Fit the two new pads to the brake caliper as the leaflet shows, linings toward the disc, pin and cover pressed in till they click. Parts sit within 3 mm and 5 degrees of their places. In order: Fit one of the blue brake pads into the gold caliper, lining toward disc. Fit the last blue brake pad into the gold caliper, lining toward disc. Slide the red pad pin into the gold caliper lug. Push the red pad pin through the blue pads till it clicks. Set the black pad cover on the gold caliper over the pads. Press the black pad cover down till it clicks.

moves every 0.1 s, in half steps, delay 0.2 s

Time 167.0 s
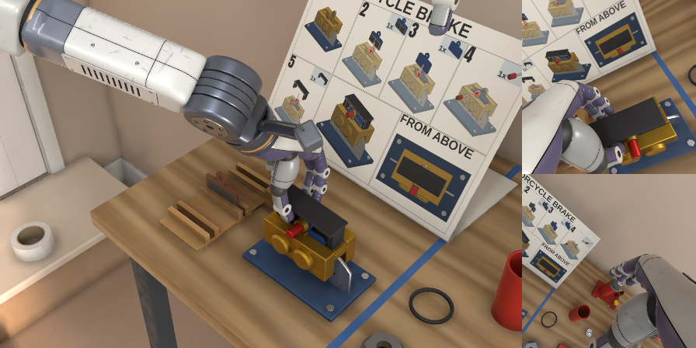C540 R544559377500600500567500574096t515488623i521606624m504606625r487607622l472604602e552546287 L509644404505599484436491423033t515475623i521420625m506434624r489458556l478458551e412570408

hold
L500500500
hold
hold
Lt500517501i503495500m500480501r501502510l501502508
hold
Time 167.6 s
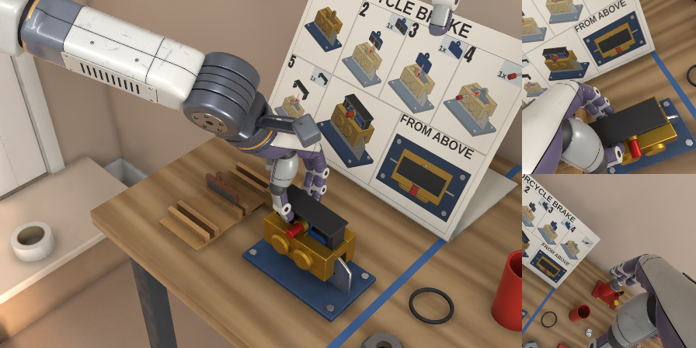C540 R544559377500600500567500574096t515488623i521606624m504606625r487607622l472604602e552546287 L509645404505598482436489424033t515475623i521420625m506434624r489458556l478458551e411570408

Li502496500m500485501
hold
hold
hold
hold
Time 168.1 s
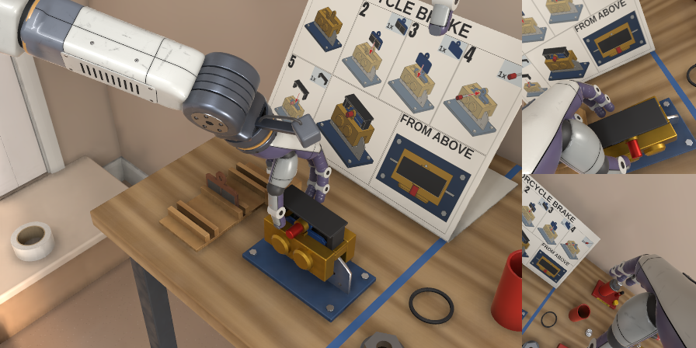C540 R544559377500600500567500574096t515488623i521606624m504606625r487607622l472604602e552546287 L508645404505598482436489424062t515492624i524415625m506414625r490460566l479460559e411570408

L500498500
L500496500
L500492500
L500490500
L499488498
L501486497503500498500
L499484496510500493500e496488501
